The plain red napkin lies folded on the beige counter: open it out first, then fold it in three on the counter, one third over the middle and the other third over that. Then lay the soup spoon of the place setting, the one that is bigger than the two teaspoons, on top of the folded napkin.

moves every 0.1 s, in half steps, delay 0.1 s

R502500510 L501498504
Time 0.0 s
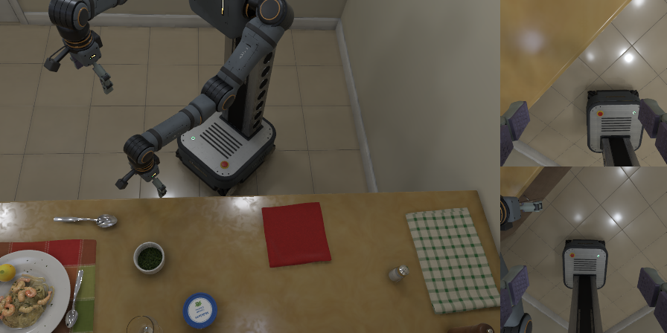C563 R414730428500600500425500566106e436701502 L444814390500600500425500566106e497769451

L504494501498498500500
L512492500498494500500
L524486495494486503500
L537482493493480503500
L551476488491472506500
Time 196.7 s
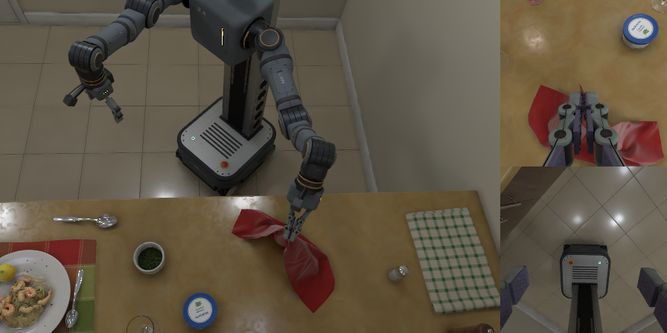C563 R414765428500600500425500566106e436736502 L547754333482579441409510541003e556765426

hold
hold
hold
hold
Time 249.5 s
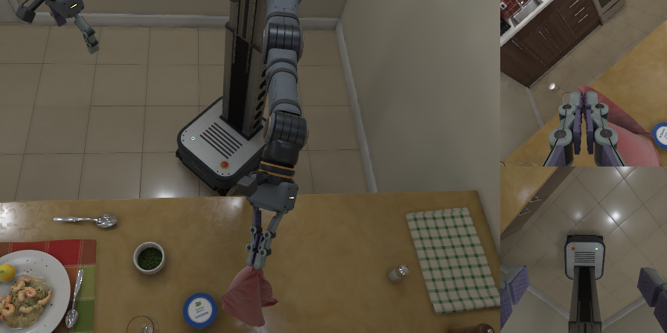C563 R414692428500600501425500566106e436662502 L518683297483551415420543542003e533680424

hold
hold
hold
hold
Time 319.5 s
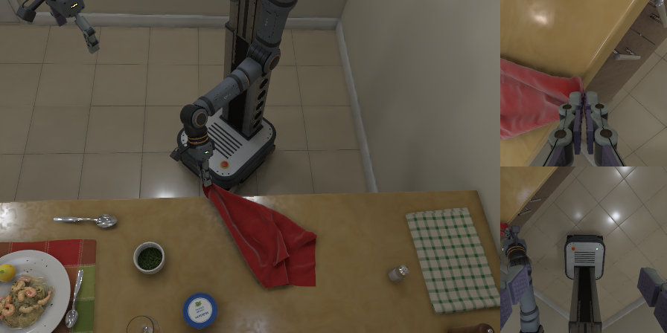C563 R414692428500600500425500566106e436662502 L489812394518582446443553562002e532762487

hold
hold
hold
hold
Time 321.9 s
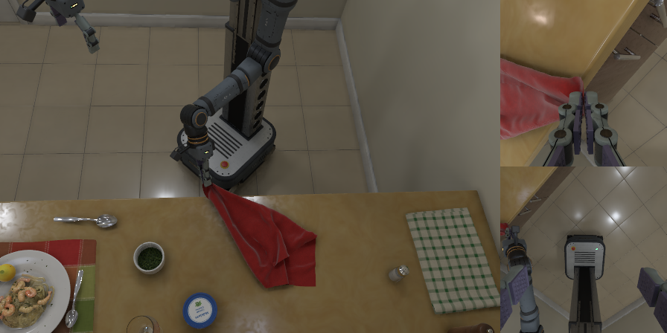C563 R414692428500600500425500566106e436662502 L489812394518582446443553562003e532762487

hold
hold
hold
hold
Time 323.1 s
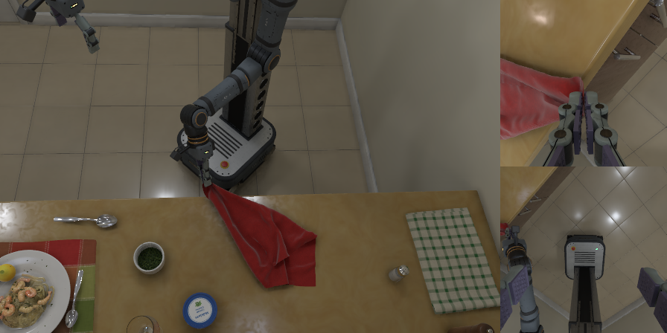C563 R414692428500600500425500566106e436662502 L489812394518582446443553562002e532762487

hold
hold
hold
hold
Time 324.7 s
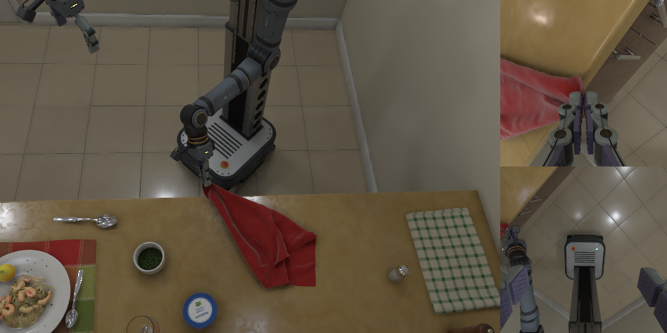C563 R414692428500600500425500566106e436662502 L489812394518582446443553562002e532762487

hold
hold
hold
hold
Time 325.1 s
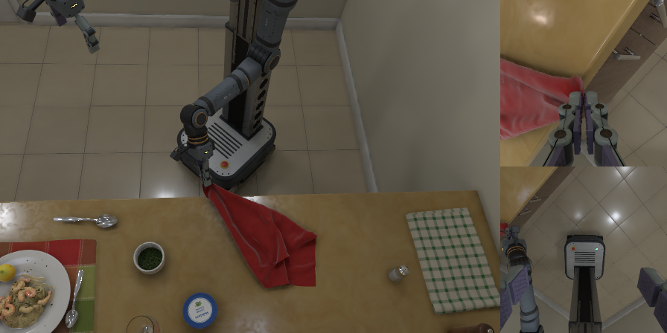C563 R414692428500600500425500566106e436662502 L489812394518582446443553562003e532762487

hold
hold
hold
hold
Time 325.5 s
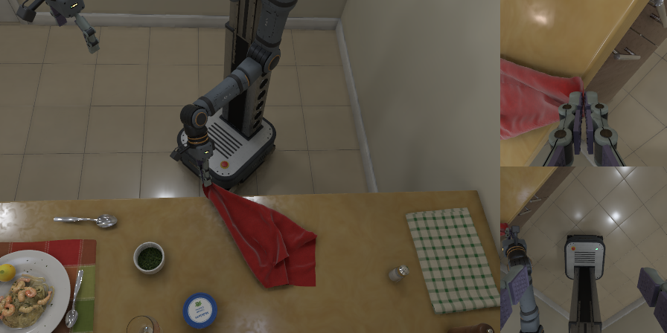C563 R414692428500600500425500566106e436662502 L489812394518582446443553562002e532762487

hold
hold
hold
hold
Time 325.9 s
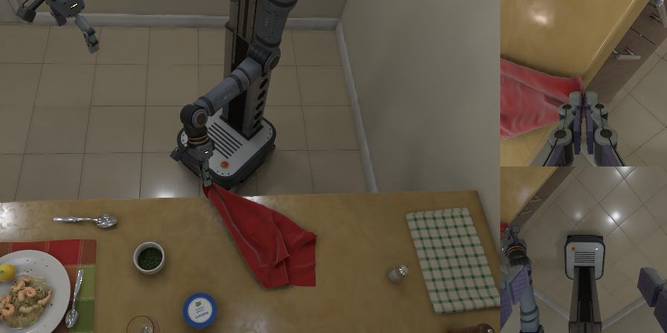C563 R414692428500600500425500566106e436662502 L489812394518582446443553562003e532762487

hold
hold
hold
hold
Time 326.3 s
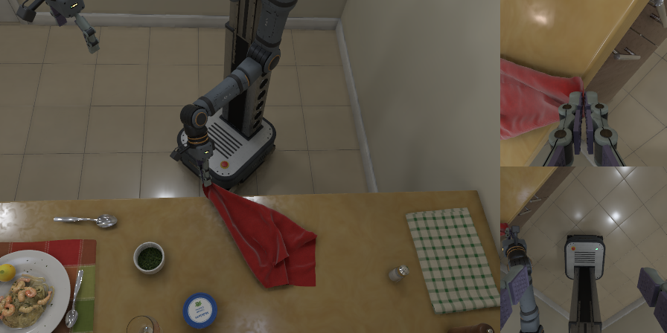C563 R414692428500600500425500566106e436662502 L489812394518582446443553562002e532762487

hold
hold
hold
hold
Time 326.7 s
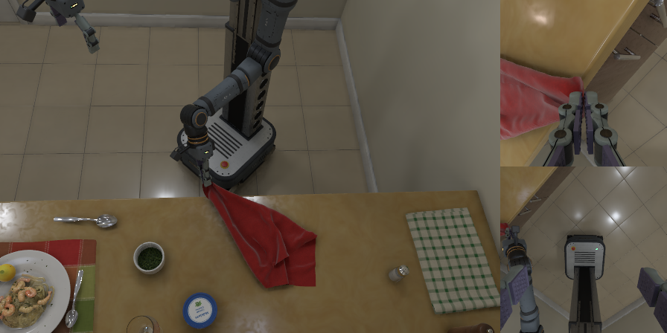C563 R414692428500600500425500566106e436662502 L489812394518582446443553562003e532762487

hold
hold
hold
hold
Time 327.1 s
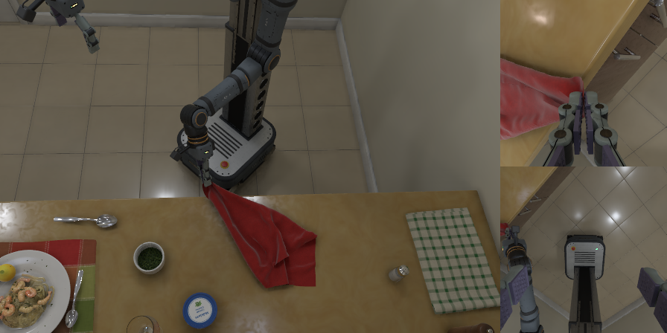C563 R414692428500600500425500566106e436662502 L489812394518582446443553562002e532762487

hold
hold
hold
hold
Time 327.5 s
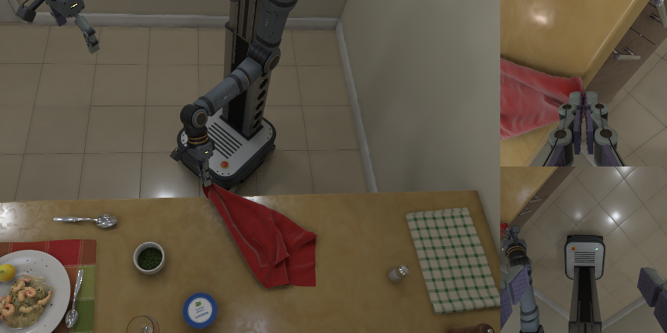C563 R414692428500600500425500566106e436662502 L489812394518582446443553562002e532762487

hold
hold
hold
hold
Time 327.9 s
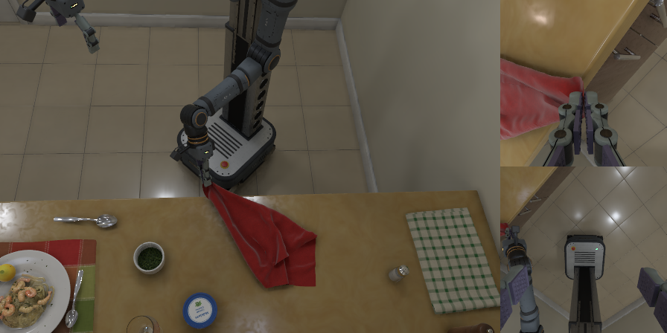C563 R414692428500600500425500566106e436662502 L489812394518582446443553562002e532762487

hold
hold
hold
hold
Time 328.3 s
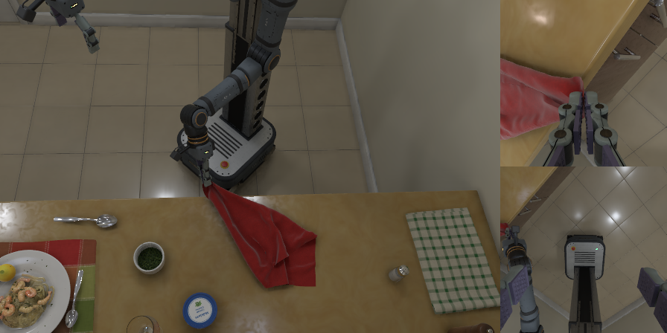C563 R414692428500600500425500566106e436662502 L489812394518582446443553562002e532762487

hold
hold
hold
hold
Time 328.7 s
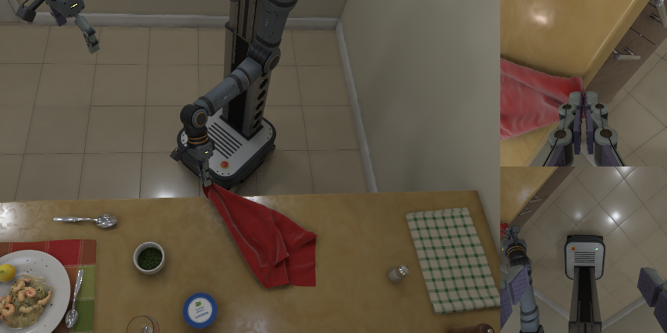C563 R414692428500600500425500566106e436662502 L489812394518582446443553562002e532762487

hold
hold
hold
hold
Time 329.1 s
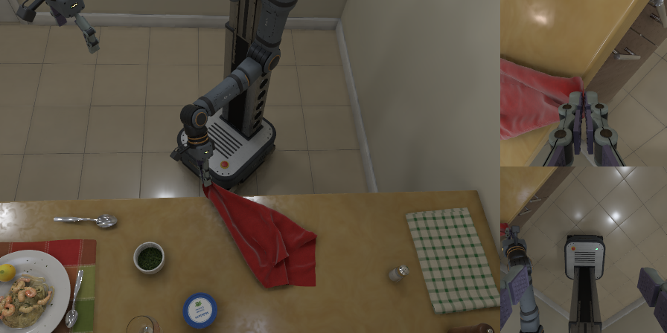C563 R414692428500600500425500566106e436662502 L489812394518582446443553562002e532762487

hold
hold
hold
hold
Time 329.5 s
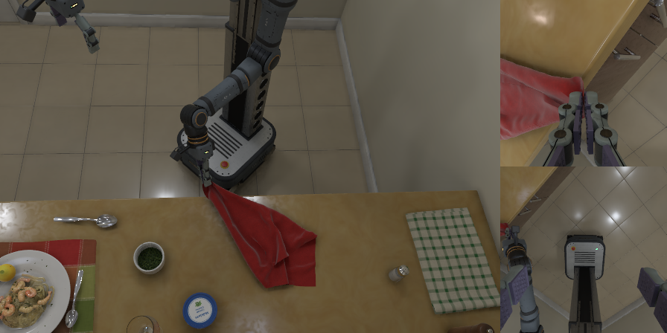C563 R414692428500600500425500566106e436662502 L489812394518582446443553562003e532762487

hold
hold
hold
hold
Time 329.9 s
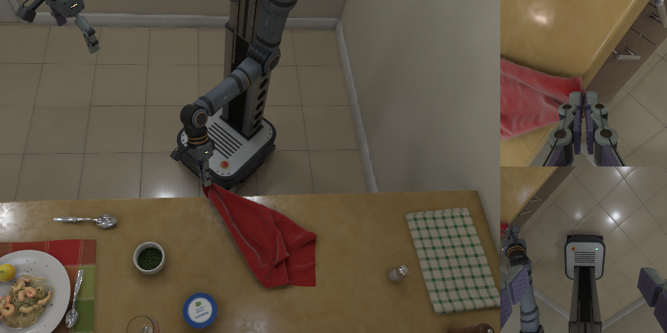C563 R414692428500600500425500566106e436662502 L489812394518582446443553562002e532762487

hold
hold
hold
hold
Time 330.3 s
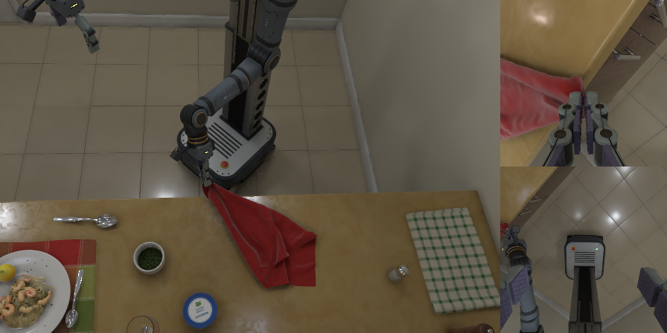C563 R414692428500600500425500566106e436662502 L489812394518582446443553562003e532762487

hold
hold
hold
hold
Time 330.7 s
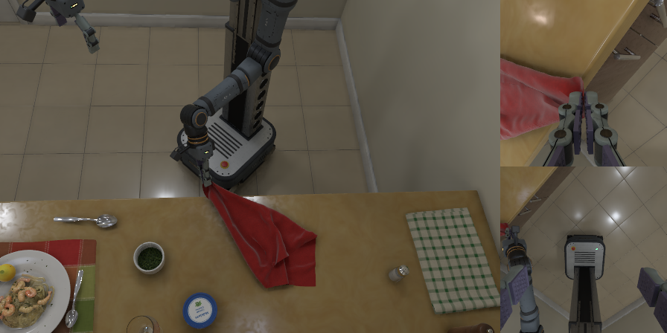C563 R414692428500600500425500566106e436662502 L489812394518582446443553562002e532762487

hold
hold
hold
hold
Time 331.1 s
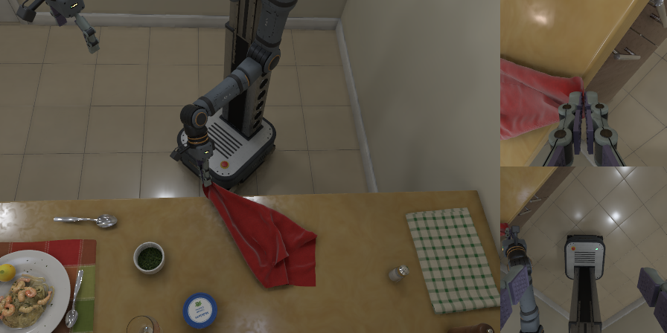C563 R414692428500600500425500566106e436662502 L489812394518582446443553562003e532762487

hold
hold
hold
hold
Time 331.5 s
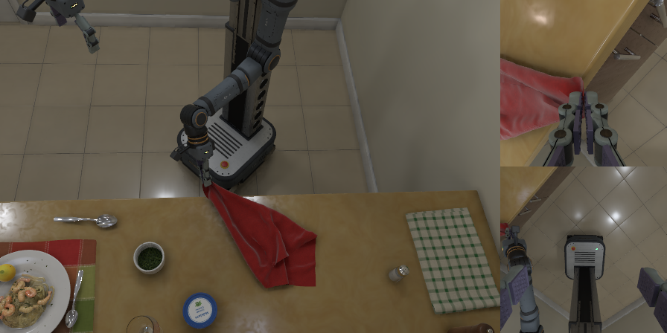C563 R414692428500600500425500566106e436662502 L489812394518582446443553562002e532762487

hold
hold
hold
hold
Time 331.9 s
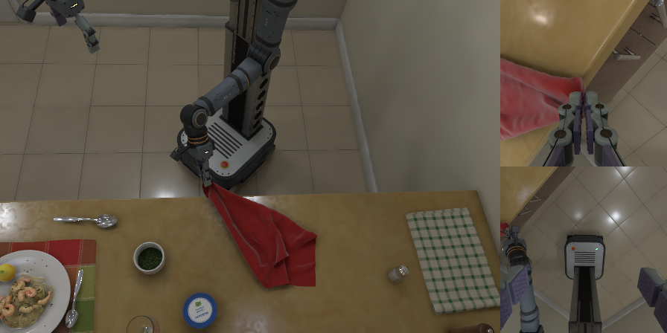C563 R414692428500600500425500566106e436662502 L489812394518582446443553562003e532762487

hold
hold
hold
hold
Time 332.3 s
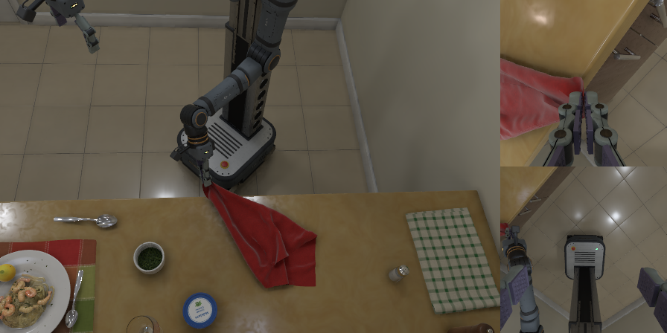C563 R414692428500600500425500566106e436662502 L489812394518582446443553562002e532762487

hold
hold
hold
hold
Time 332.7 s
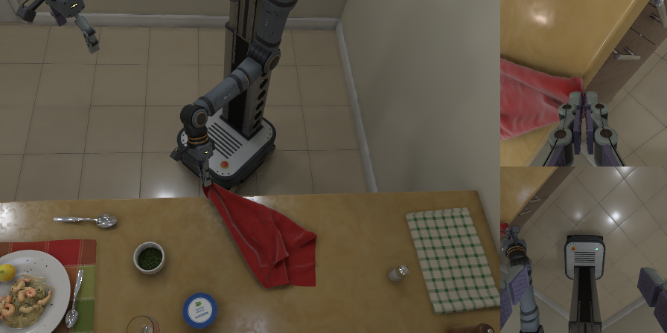C563 R414692428500600500425500566106e436662502 L489812394518582446443553562003e532762487

hold
hold
hold
hold
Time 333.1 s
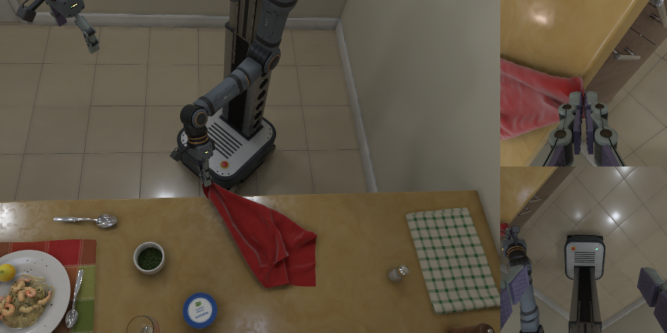C563 R414692428500600500425500566106e436662502 L489812394518582446443553562002e532762487

hold
L501498504500500500518
hold
hold
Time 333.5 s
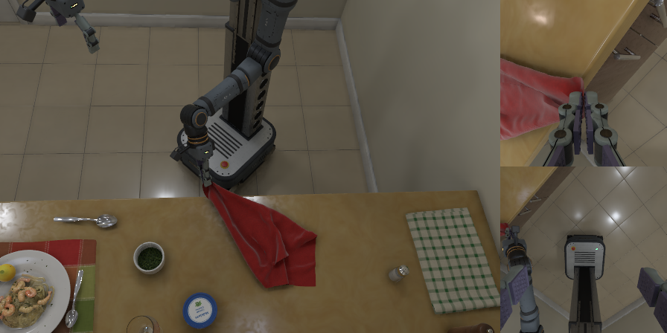C563 R414692428500600500425500566106e436662502 L489812394518582446443553562003e532762487

hold
hold
hold
hold
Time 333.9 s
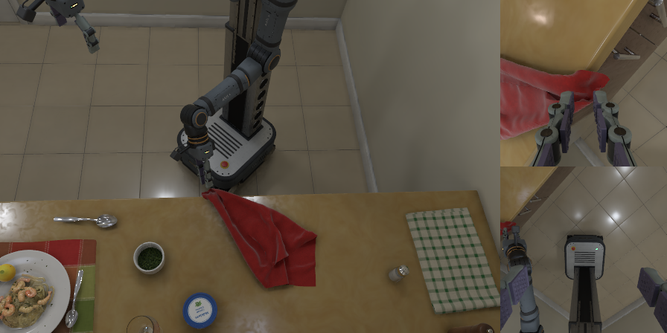C563 R414692428500600500425500566106e436662502 L489812395518582446443553563021e533762487

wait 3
L499494504
L496484511
L492470520
L489450529
L494436530
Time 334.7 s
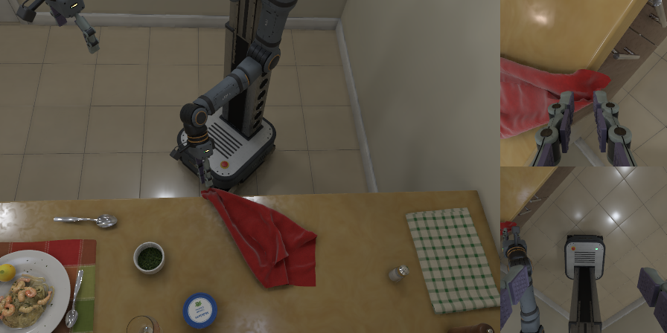C563 R414692428500600500425500566106e436662502 L489811395518582446443553563021e532762488

L506426511504504499500
L518428490506506499500
L519444482
hold
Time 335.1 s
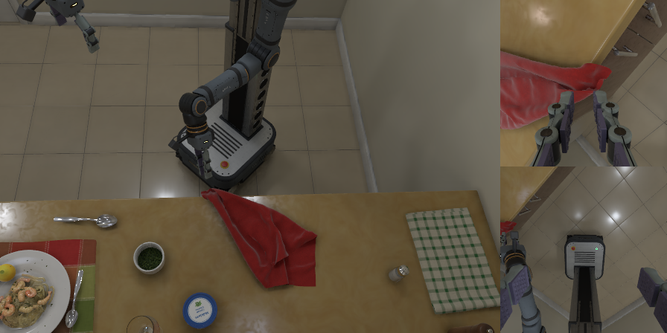C563 R414692429500600500425500566106e436662502 L489801398517583447444552564021e533762489

hold
hold
hold
hold
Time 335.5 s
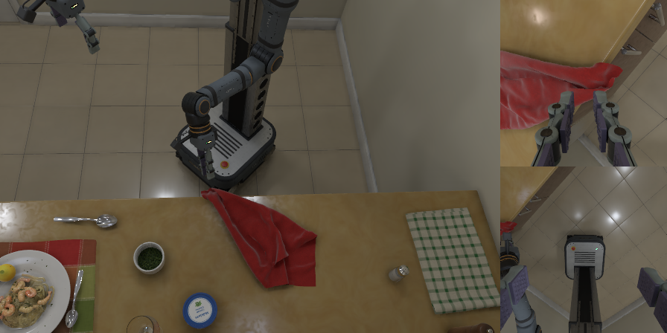C563 R414692428500600500425500566106e436662502 L490798396516584448445551566021e535762486

L525478473504504499500
L552464443508506500500
L576456420510510500500
L589462413512512500500
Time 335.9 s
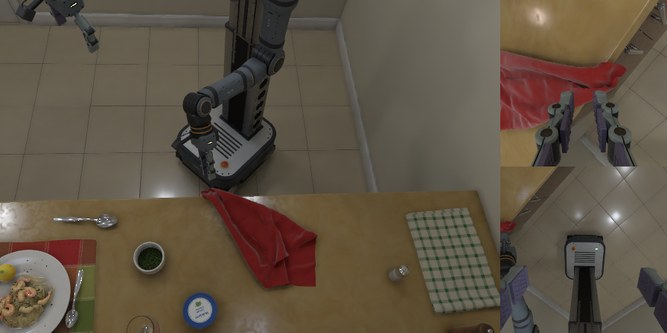C563 R413692429500600500425500566106e436662502 L493796393516584449446551567021e538761482

L592470417512512498500
L593476421510514498500
L591480425510514498500
L594482427508514498500
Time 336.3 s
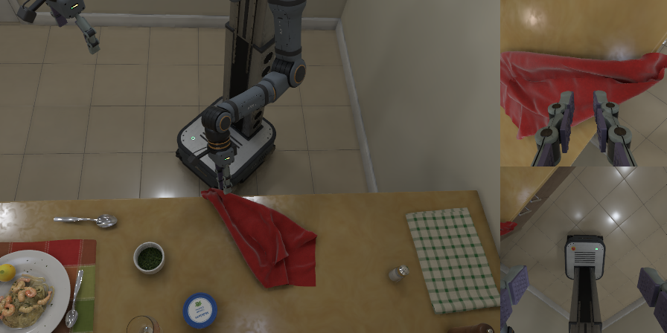C563 R414692428500600500425500566106e436662502 L506791379513587453450547573021e553754466

L598486426508514498500
L600488426507514497500
L602492425507514497500
L602494425507514497500
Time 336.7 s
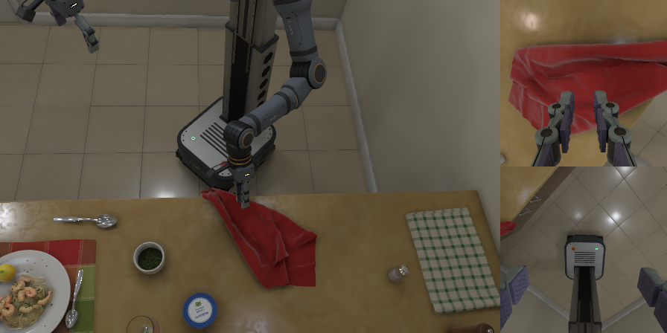C563 R414692428500600500425500566106e436662502 L520789368511589456456544579021e565743456

L600496426503514495500
L598496426497514494500
L596500426493514493500
L596504428488514492500
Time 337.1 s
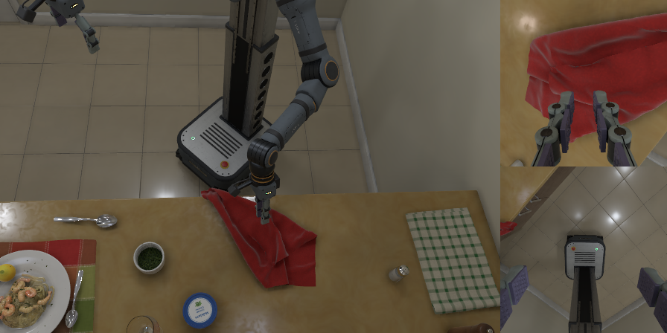C563 R414692428500600500425500566106e436662502 L535789356510591459463542583021e571735450

L596510428488514492500
L595514431488514492500
L587516436488514492500
L579516444488512492500
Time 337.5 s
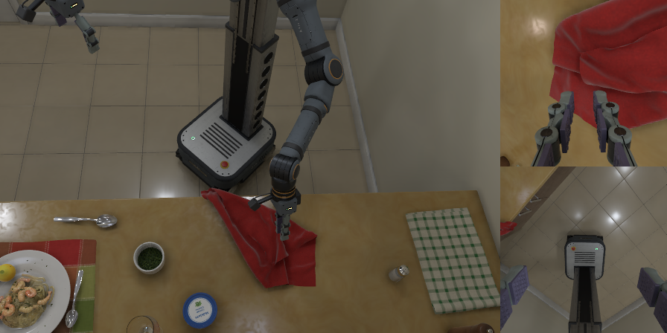C563 R414692428500600500425500566106e436662502 L549791344510588454471547583021e572731447

L563514457491510494500
L547512470493508495500
L530508484
hold
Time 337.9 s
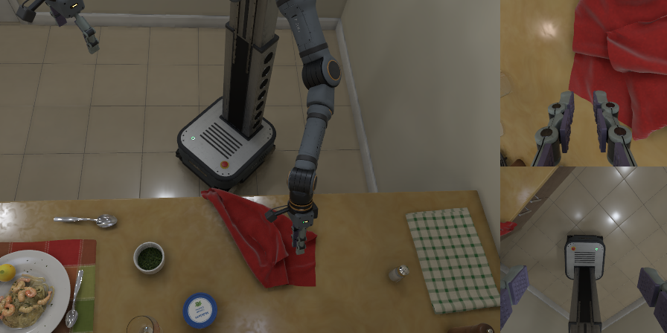C563 R414692428500600500425500566106e436662502 L560793336509586449477551583021e569730445

L504500501
hold
hold
hold
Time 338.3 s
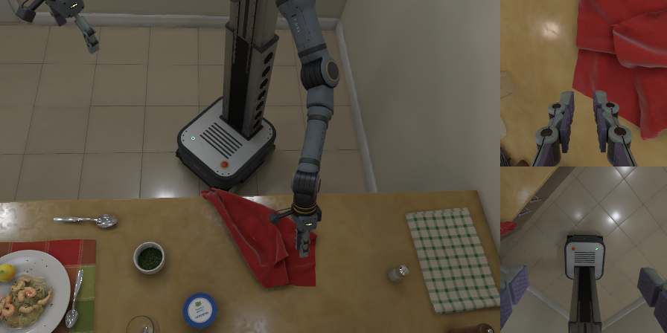C563 R414692428500600500425500566106e436662502 L562794335509585448479552583021e568730444

hold
hold
L499496506
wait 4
R502502510 L501494504
R502504510e500506500 Le497504496
R502508510
R502512510e500514500 Le502512498
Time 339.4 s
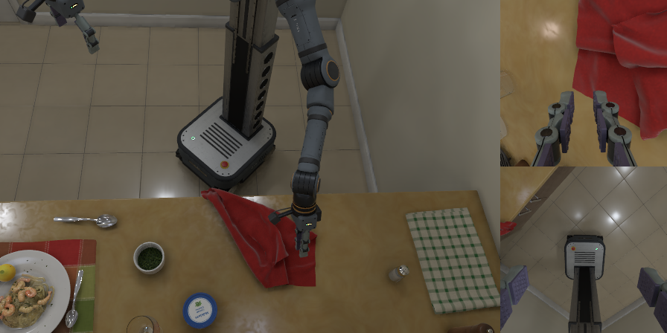C563 R414692428500600500425500566106e436662502 L562794335509585448479552582021e569730444

R502516510e500520500 Le504514497
R502522510e500526500 Le506518499
R502526510e500530500 Le508520498
R500530510e500532500 Le509520496
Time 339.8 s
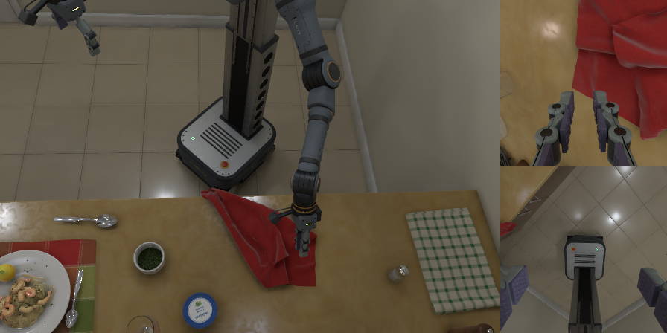C563 R414695428500600500425500566106e436664502 L562794335509585448479552582021e570731444

R500534510e500536500 Le509522496
R500538510e500540500 L499494504e511526496
R502542510e500544500 Le513526495
R502546510e500548500 Le513528495
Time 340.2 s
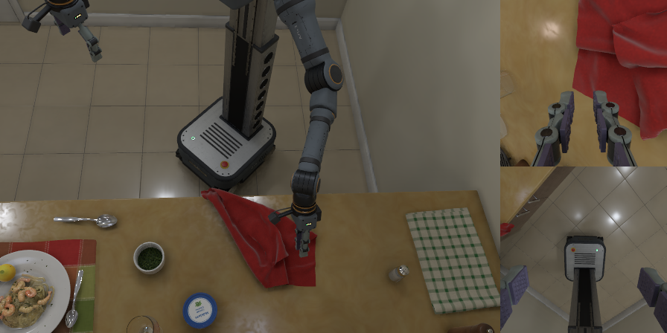C563 R414700428500600500425500566106e436669502 L562794335510585448479552582021e572734444

R502548510e500552500 Le513530495
R502552510e500554500 Le513532495
R502554510e500556500 Le513532495
R502558510e500556500 Le513532493
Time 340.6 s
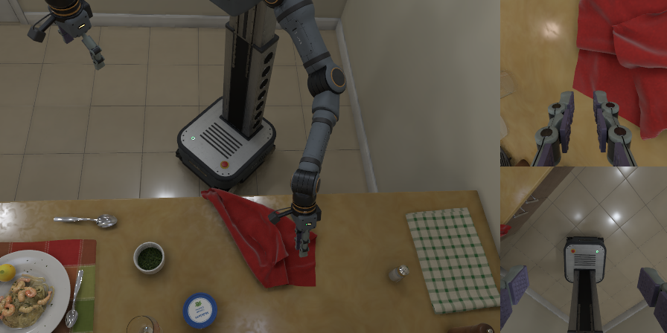C563 R414707428500600500425500566106e436676502 L562794335509585448479553582021e575738444

R502560510e500560500 Le513532493
R502562510e500562500 Le513534493
R502564510e500564500 Le511534494
R502564510e500564500 Le509536494
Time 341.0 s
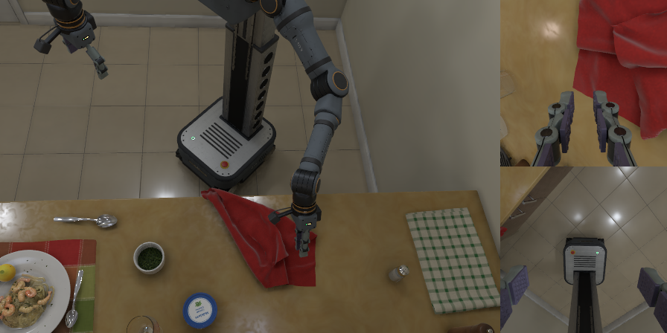C563 R414716428500600500425500566106e436685502 L562794335509585448479553582021e579742443

R502566510e500566498 Le509536492
R502566510e500568498 Le507538493
R502568510e500568498 Le505538493
R500568510e500568498 Le505540493
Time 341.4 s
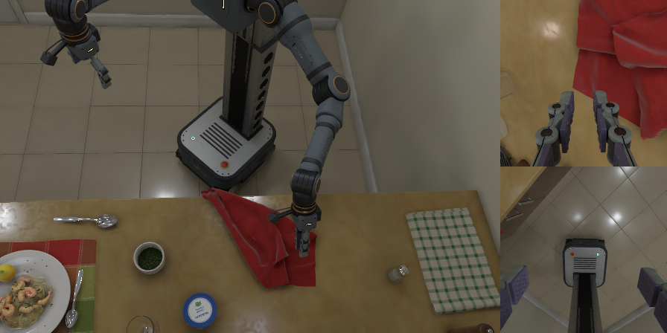C563 R414726428500600500425500566106e436694502 L562794335509585448479552582021e581747443

R500568510e500568498 Le503542493
R500566510e500568498 Le500544492
R502566510e500568498 Le498548492
R502566510e500570498 Le496548491
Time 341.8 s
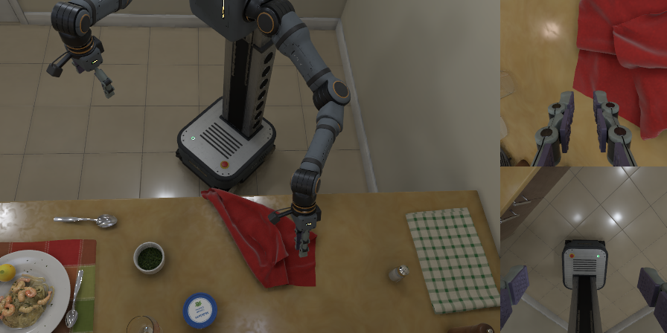C563 R414736428500600501425500566106e436704502 L562794335509585448479552582021e582752442

R502564510e500570498 Le494552491
R502562510e500570498 L501498506e492554491
R502560510e500568498 Le490556490
R502560510e500566498 Le488558488
